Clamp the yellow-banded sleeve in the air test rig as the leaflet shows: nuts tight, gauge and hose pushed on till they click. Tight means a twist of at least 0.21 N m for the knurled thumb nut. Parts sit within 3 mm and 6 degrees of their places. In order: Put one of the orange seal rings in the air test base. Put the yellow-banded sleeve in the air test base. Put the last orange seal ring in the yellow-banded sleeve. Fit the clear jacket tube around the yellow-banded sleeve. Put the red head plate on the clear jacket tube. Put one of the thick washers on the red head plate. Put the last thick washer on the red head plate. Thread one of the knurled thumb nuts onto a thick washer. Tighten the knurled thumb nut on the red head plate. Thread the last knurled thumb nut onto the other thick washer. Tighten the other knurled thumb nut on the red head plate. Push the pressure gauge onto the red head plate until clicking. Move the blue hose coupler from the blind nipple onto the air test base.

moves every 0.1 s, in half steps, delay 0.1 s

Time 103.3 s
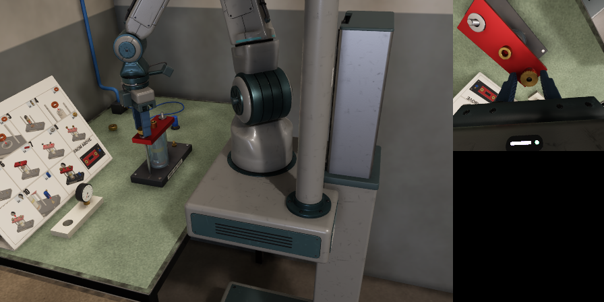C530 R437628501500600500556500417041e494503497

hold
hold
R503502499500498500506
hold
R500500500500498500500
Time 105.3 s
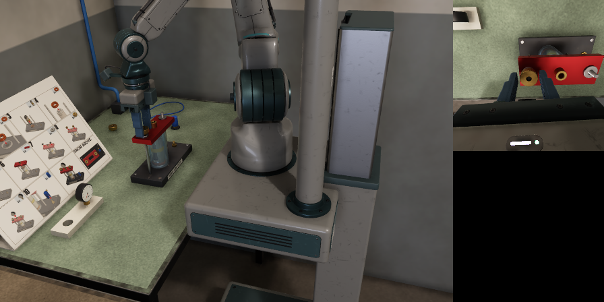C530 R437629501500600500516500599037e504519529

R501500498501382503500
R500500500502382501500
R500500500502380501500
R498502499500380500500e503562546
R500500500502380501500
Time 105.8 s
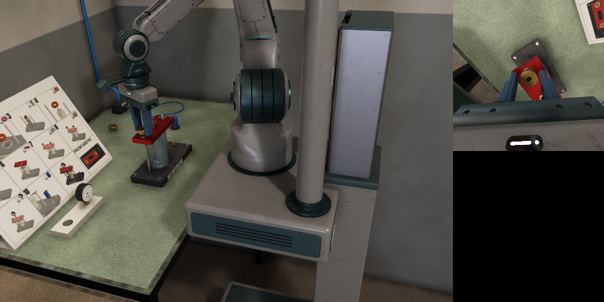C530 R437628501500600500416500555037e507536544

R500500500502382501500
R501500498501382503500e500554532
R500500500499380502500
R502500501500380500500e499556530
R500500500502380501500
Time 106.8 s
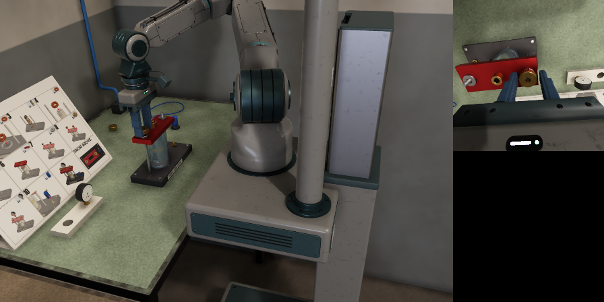C530 R437629501500600500472500404037e506553554

hold
R500500500500500500484
hold
R499500497
hold
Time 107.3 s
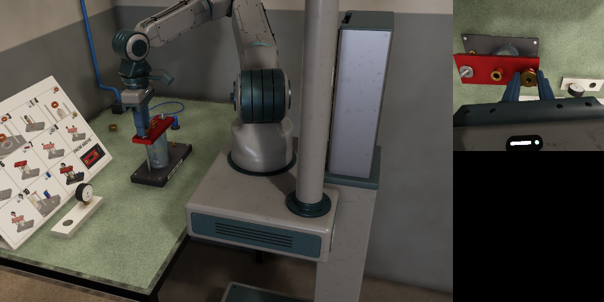C530 R437629501500600500482500402027e506554554

R499500497500502500500
R499500497500522500500
R499500497500550500500
R499500497498582499500e503468486
R501500498498604499500
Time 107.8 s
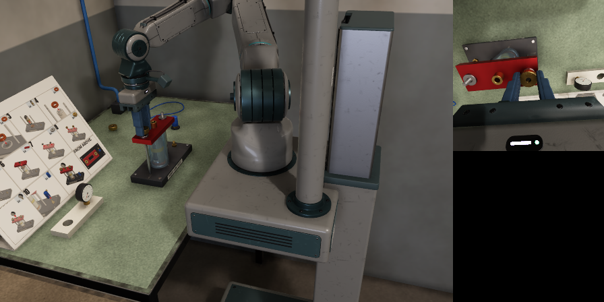C530 R437629501500600500461500408027e506552553

R501500498498614499500e503454475
R500500500498616499500
R500500500498618499500e501452470
R500500500498618499500
R500500500498618499500
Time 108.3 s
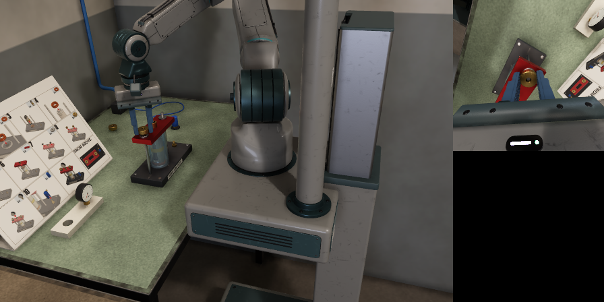C530 R437629501500600501402500483027e507540547

R500502500498618499500
R500502500499618497500e494450461
R503502499497618497500
R503502499496618499500
R503502499499618497500
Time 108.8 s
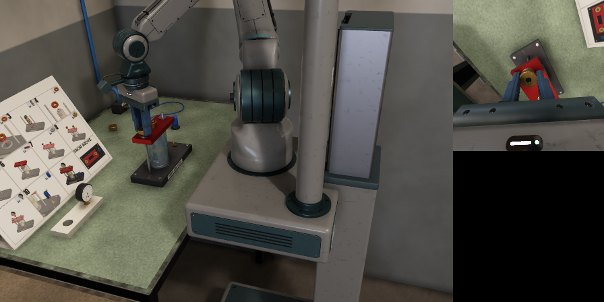C530 R437629501499600500434500575027e506527537

R503502499499618497500
R503502499499618497500
R503502499499618497500
R503502499497618497500
R503502499496616499500
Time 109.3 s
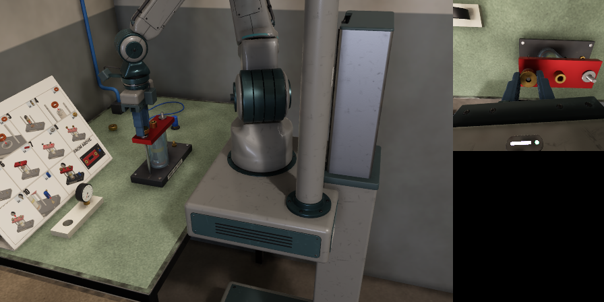C530 R437629501499600501530499595027e502513521

R503502499498616499500
R503502499498618499500
R503502499498618499500
R503502499498618499500
R502502501498618499500
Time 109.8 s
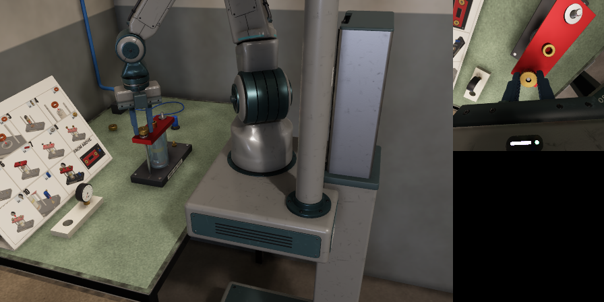C530 R437629501500600501597500524027e498506506

R500502500498618499500
R500502500498616499500e493496486
R500502500498616499500e497500497
R500502500497616501500
R500502500498604499500
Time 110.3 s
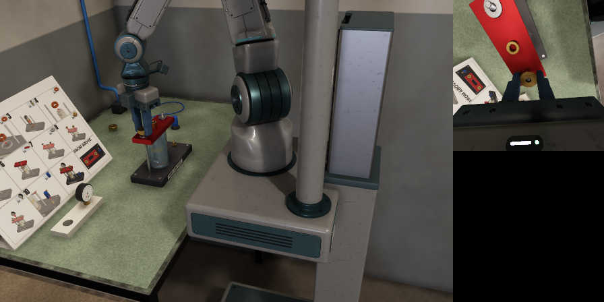C530 R437629501500600501571500430027e495503499

R500502500498584499500
R499502502498552499500
hold
hold
hold
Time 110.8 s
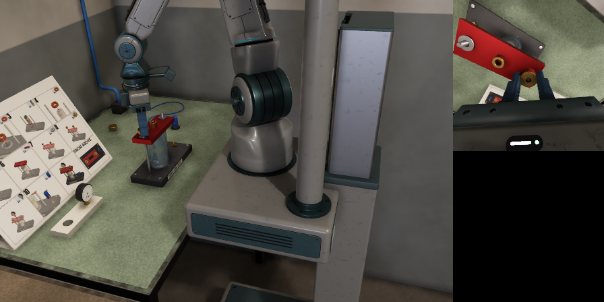C530 R437629500500600500528500404027e494502495

R500500500500500500500
hold
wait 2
R499500502500498500515
R499500502500500500510
R500500500500500500500
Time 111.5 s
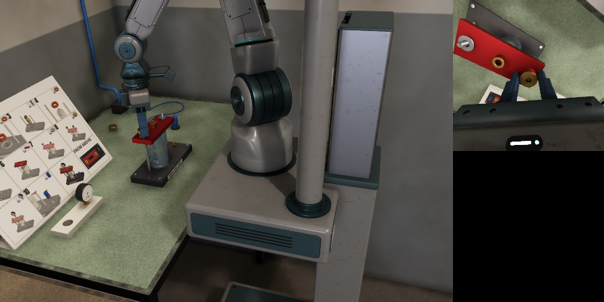C530 R437629501500600500528500404041e494502495

hold
R500500500500492500500
R500500500500468500500
R500502500500440500500
R500502500500410500500
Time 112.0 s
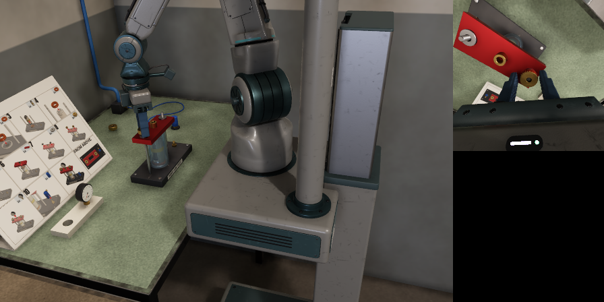C530 R437629500500600500541500409037e494503496

R500500500500392500500
R500500500500384500500e514512536
R501500498500382500500
R501500498500380500500
R500500500499380502500
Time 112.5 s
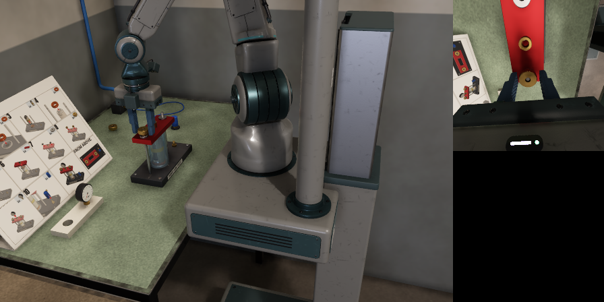C530 R437629500500600500598500481037e497505504

R500500500499380502500
R501500498502380501500
R498500499502380501500
R500500500502382501500
R500500500500382500500
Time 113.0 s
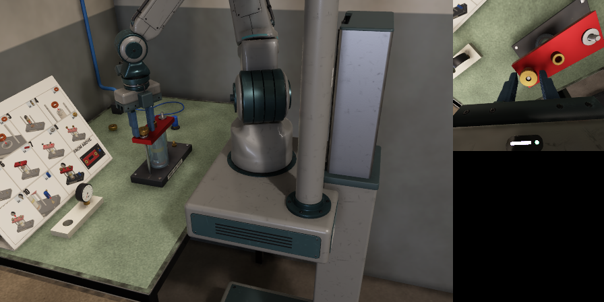C530 R437629500500600500566500575037e502513519

R501500498500380500500
R500500500500380500500
R500500500501382503500
R500500500501382503500
R501500498502380501500
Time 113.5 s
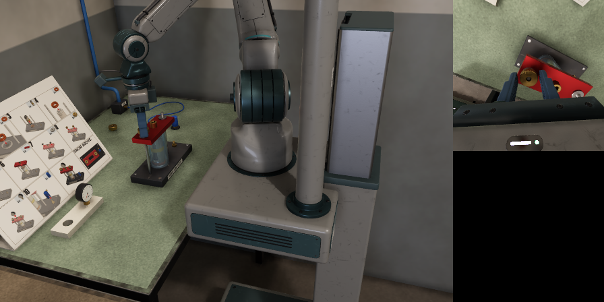C530 R437629501500600500469500595037e506525535

R498502499502380501500e502560550
R500502500500380500500
R500500500500382500500
R500500500502382501500e501554535
R501500498501380503500
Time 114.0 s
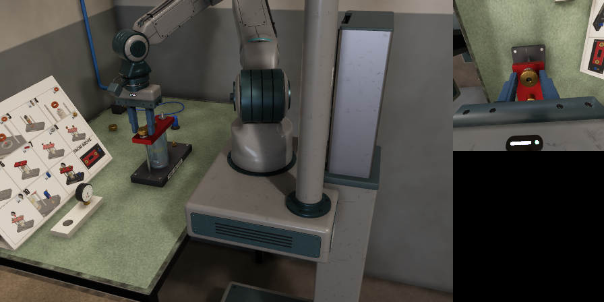C530 R437629501500600500402500521037e507539546

R501500498501380503500
R500500500502380501500e496552526
R500500500502384501500
R500500500500400500500e498520510
R500500500500424500500e501492498
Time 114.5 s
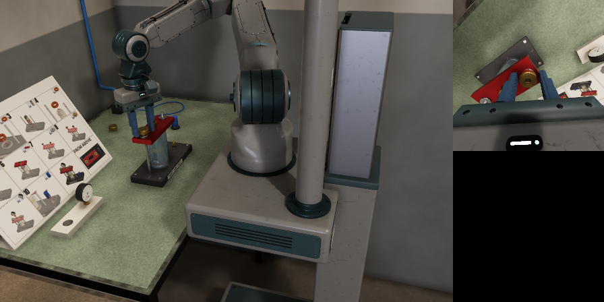C530 R437629501500600500431500428037e506553553

R501500498500458500500
hold
hold
R500500500500500500484
hold
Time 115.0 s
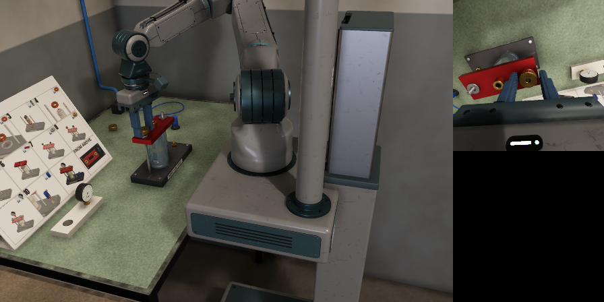C530 R437629500500600500452500412029e506552553

hold
hold
R498500499499506502500
R498500499499530502500
R498500499500560500500
R498500499500590500500e501460481
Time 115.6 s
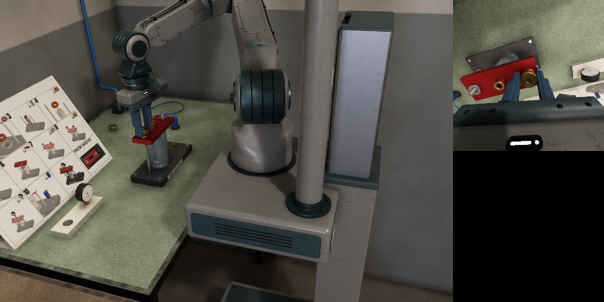C530 R437629501500600500446500416027e506551553

R498500499498608499500
R500500500498618499500
R500500500498620499500e501448466
R500500500499620497500
R502500501499618497500
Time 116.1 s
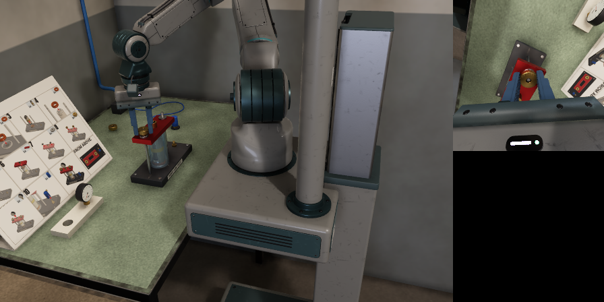C530 R437629500500600500400500491027e507539546

R502500501499618497500e496448460
R502500501499618497500
R504500501499620497500
R504500500499620497500
R504500500497620497500
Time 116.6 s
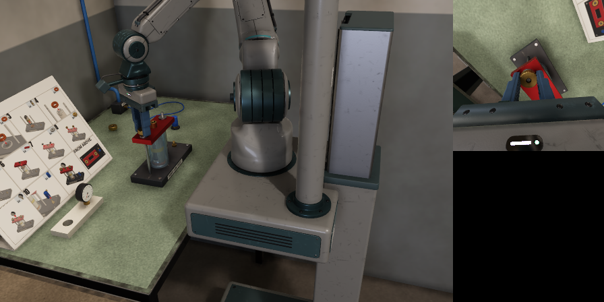C530 R437629501499600500441499581027e505525535

R504502500497620497500e485454445
R505502498497620497500
R505502498497618497500
R505502498497618497500
R505502498497618497500
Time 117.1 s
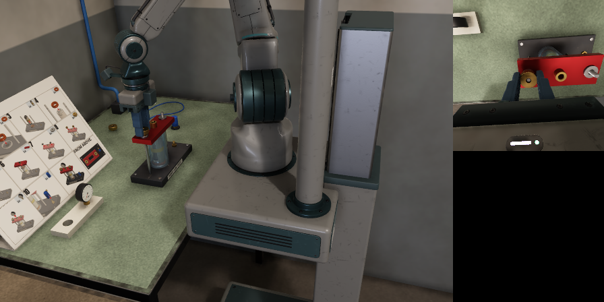C530 R437629501499600501539500592027e502513519

R503502497496620499500
R503502497498620499500
R503502497498618499500
R503502497498618499500
R501502496498618499500
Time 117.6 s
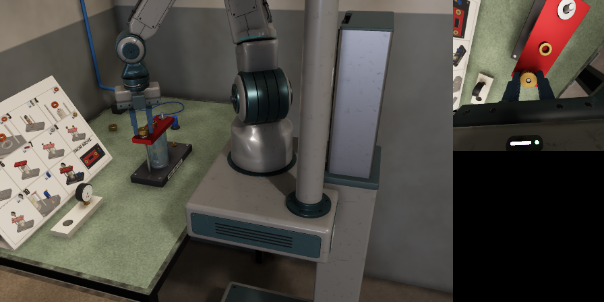C530 R437629501500600501599500513027e497505505

R501500498496620499500e490494477
R499500497496620499500e496498494
R499500497498614499500
R499500497498598499500
R498500499498576499500
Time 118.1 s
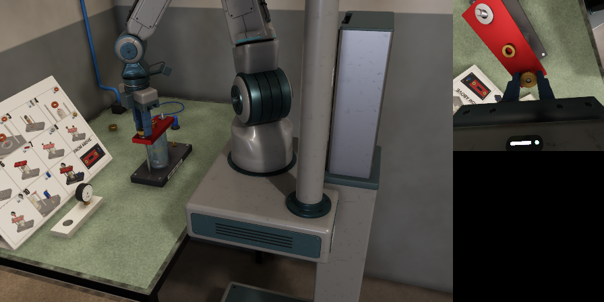C530 R437629501500600500563500422027e495503498

R498500499498544499500
hold
hold
R498500499500498500514
R498500499500498500510
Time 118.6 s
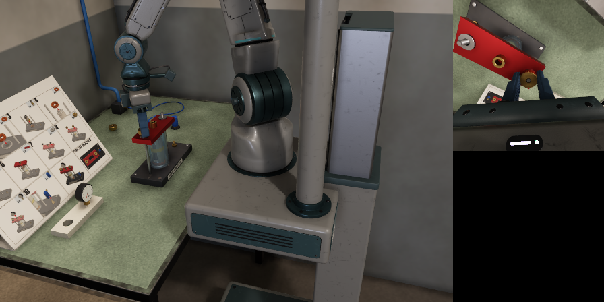C530 R437629500500600501531500405032e494503496

hold
hold
hold
R500500500498482499500
R500500500500456500500
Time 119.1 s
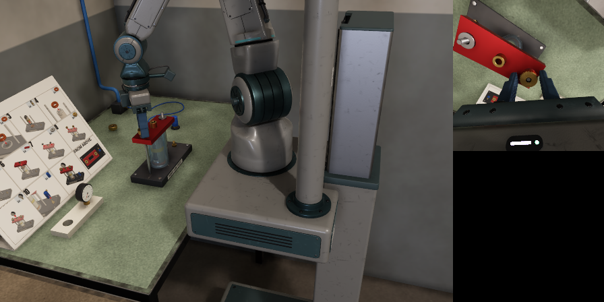C530 R437629500500600501532500405037e493503496

R500502500500424500500
R501502498500400500500
R500500500500386500500
R500500500499382502500
R500500500500380500500
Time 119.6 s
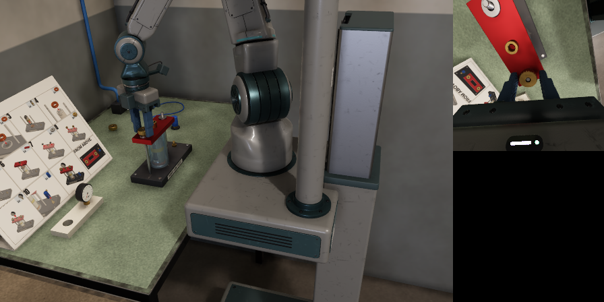C530 R437629500500600500584500445037e496505503

R500500500500380500500
R500500500502380501500e516524552
R501500498501382503500
R501500498500382500500
R500500500500380500500
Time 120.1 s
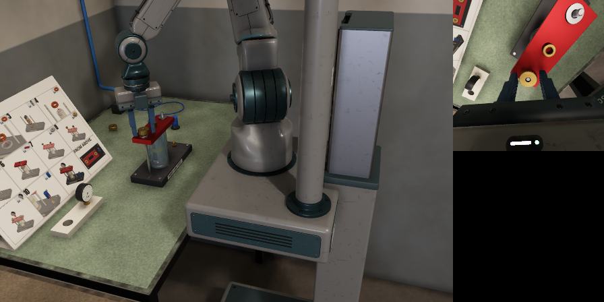C530 R437629500500600500589500545037e500511516

R500500500500380500500
R501500498502380501500
R501500498502382501500
R500500500500382500500
R500500500500380500500
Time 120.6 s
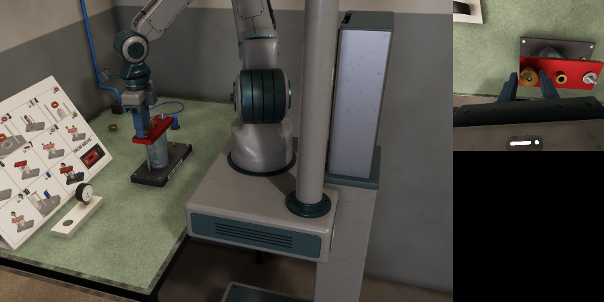C530 R437629500500600500506500600037e504522532

R500500500501380503500e509560553
R500500500501380503500
R500500500502382501500
R500500500502382501500e501556537
R499502497500380500500
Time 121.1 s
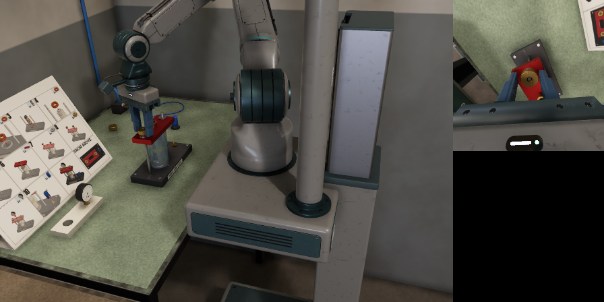C530 R437629501500600500417500556037e506536544

R500502500500380500500
R500500500502380501500e499552530
R500500500501380503500
R500500500501380503500
R500500500502392501500e498520510
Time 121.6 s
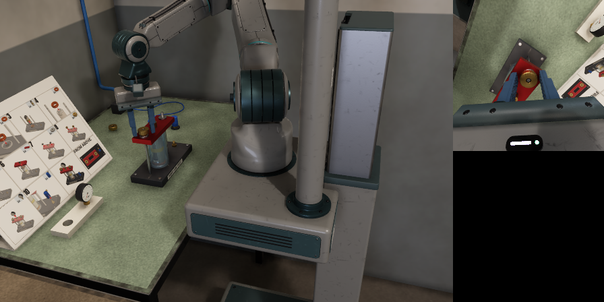C530 R437629500500600500410500457037e506550552

R501500498502410501500e497502501
R501500498500442500500
R500500500500472500500
hold
R500500500500500500484
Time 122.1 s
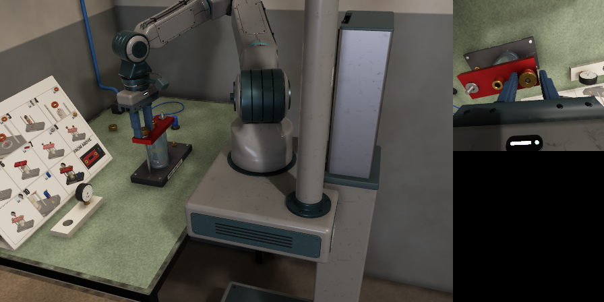C530 R437629500500600500455500411037e506553554

hold
hold
hold
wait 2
R499500497498526499500
R499500497498556499500
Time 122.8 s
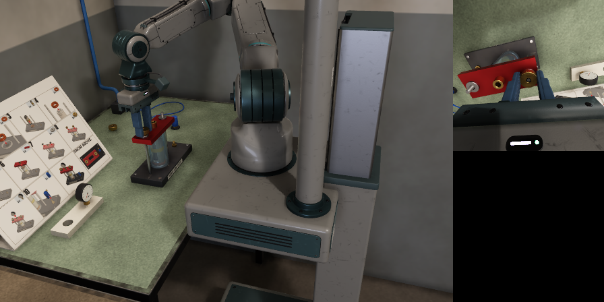C530 R437629501500600500455500411027e506553554

R499500497498586499500
R499500497498602499500e502456477
R501500498498612499500
R501500498498614499500e502454473
R501500498498614499500
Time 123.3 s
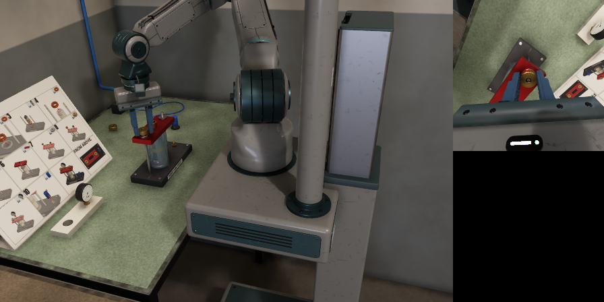C530 R437629501500600500404500471027e506543549

R501500498498614499500
R503500499498614499500e499450463
R503500499498614499500
R503500499498614499500
R503500499499614497500
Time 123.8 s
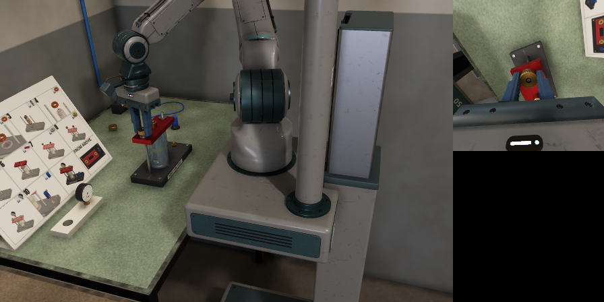C530 R437629501499600501423499564027e506531540

R503500499497614497500e491452451
R503500499496614499500
R504500500496614499500
R505500498499614497500
R503500497497614497500
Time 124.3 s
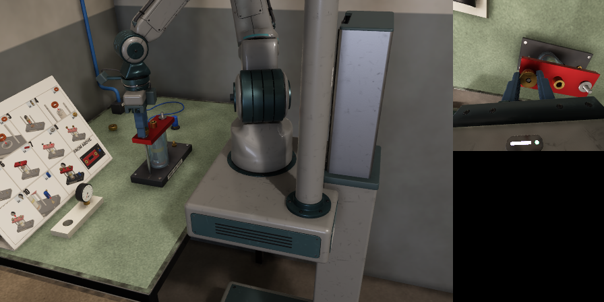C530 R437629501499600500512500599027e503518526

R503500497497614497500
R503500497496614499500
R503500497498614499500
R503500497498614499500
R503500497498614499500
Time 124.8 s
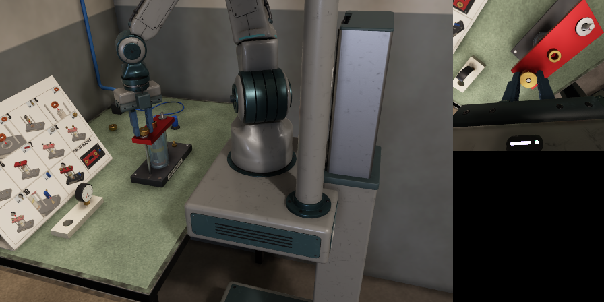C530 R437629501500600501590500544027e499508511

R503500497498614499500
R501500498498612499500
R501500498498596499500
R501500498498576499500e496498494
R501500498498544499500
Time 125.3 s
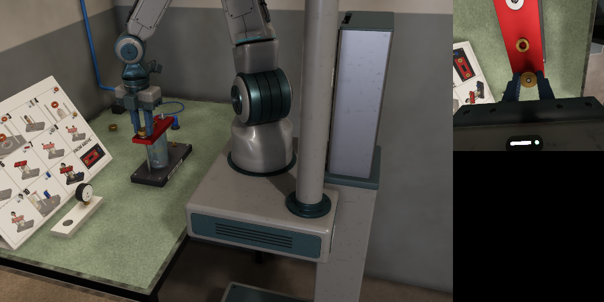C530 R437629501500600501590500456027e495504500

hold
hold
hold
R499500497498500499516
hold
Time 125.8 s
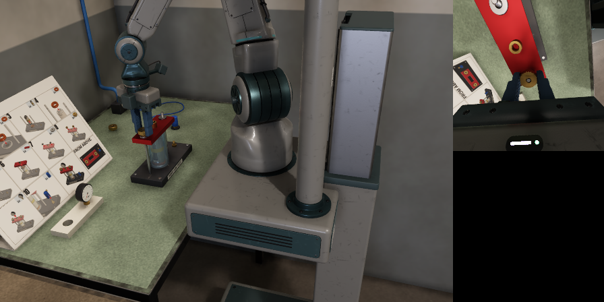C530 R437629501500600501583500444029e495504500

hold
hold
hold
hold
R500488500
R499474502
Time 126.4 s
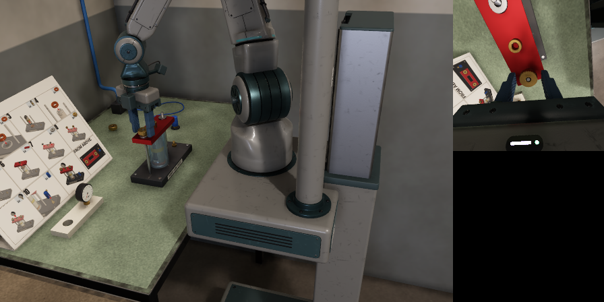C530 R437629500500600500583500445043e495504501

R496456509500496500500
R490448520500490500500
R480464539500480500500
R469490557500472500500
R456518579500462500500
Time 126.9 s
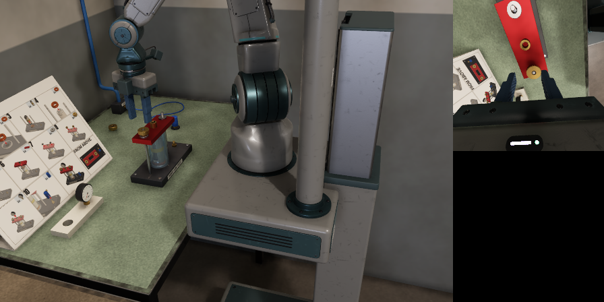C530 R435620504500600500587500450043e500502498

R446536593500454500505
R443546602500450500500
R441548606502448501500
R440548608502448501500
R440546608502448501500
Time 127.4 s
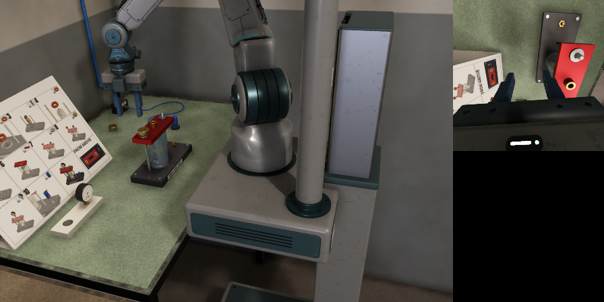C530 R422628527500600499599499487048e493517523

R438548607501448503500
R440548608501446503500e464590563
R440548608502446501500
R438546607504448501500
R440546603504450501500
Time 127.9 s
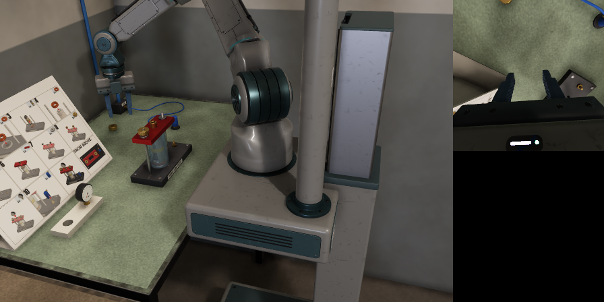C530 R407640554500600499595500532048e484540542

R443542600504450501500
R450538590502456501500
R455534577502462501500
R467536556502472501500
R477538536502482501500
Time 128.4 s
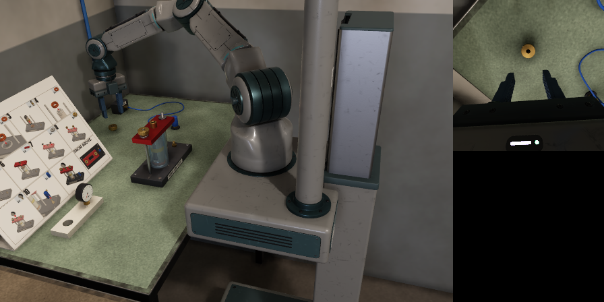C530 R394650577501600499575500566048e473564548

R489534517
R495526507
hold
R498504499
hold
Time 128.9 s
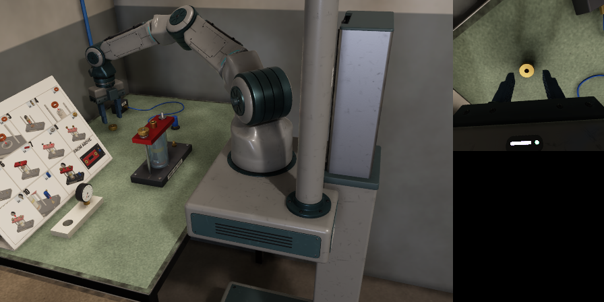C530 R391658582501600500569500572048e468573548

hold
R501508498500498500500
R499518497
R498530499
R498536499
R498530499
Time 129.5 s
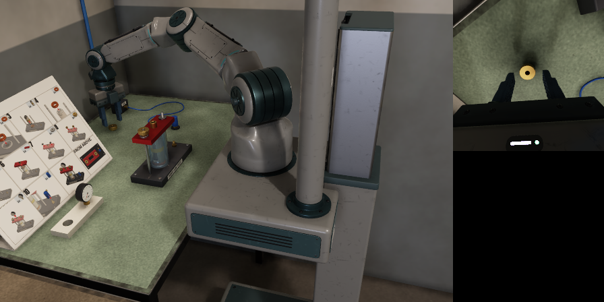C530 R390661582500600500569500573048e468575548

R500520500
R500510500
hold
hold
R500498500500500500473
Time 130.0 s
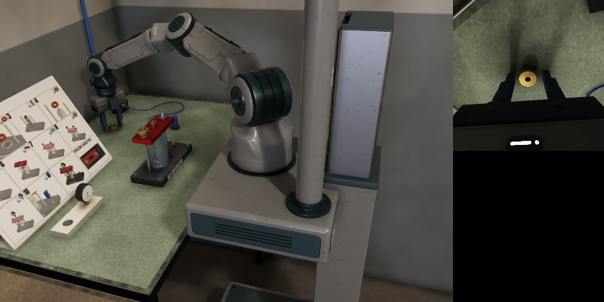C530 R390666581500600500569500573048e467578549

hold
hold
hold
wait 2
R500488500
R501472498
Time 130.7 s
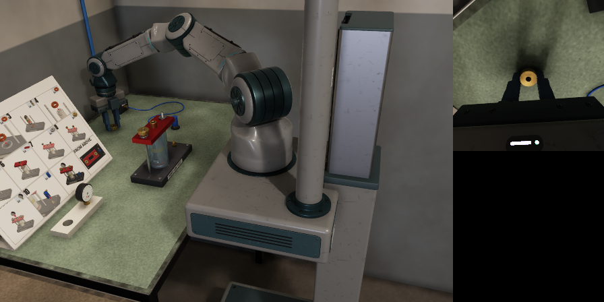C530 R390665581500600500569500573027e467577549

R507450494502494501500
R515438484500484500500
R529438471500466500500
R546446454500450500500
R561450438500434500500
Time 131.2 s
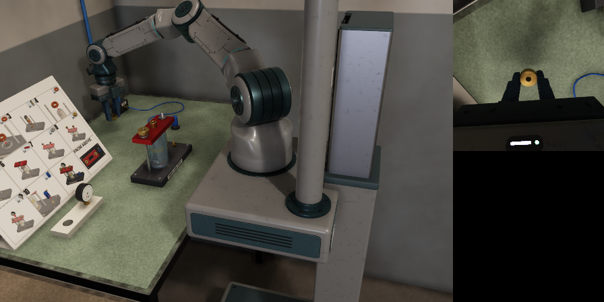C530 R394653577500600501556499583027e472568549

R571446429500424500500e580424504
R576444422498416499500e584428499
R577442419498412499500
R580442418498410499500
R580440418500410500500
